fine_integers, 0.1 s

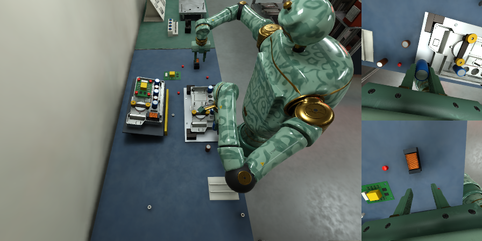R 387 -386 104, -1 1 -100, -100 -5 1, 44. L 347 142 150, 0 1 -100, 0 -100 -1, 28. Base. Camera 504 557 819, 1 -55 -84, -100 0 -1
38733,-38622,10365,-22769,21624,219,4393,34697,14164,14957,-31340,-73,-48,2847,0,0,0

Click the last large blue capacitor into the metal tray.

39793,-43397,10113,-22345,22169,158,4393,33991,8889,14917,-31431,-68,-32,1830,-7,-5,-2
